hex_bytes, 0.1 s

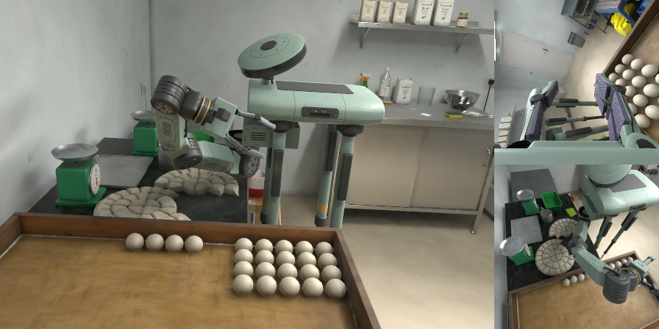R 55 317 985, 90 42 10, -34 84 -42, 64. Base. Camera 717, 2 36 93, 100 -6 0

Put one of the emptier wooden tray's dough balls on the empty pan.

80D9268CE6F07A07CF76F800800800
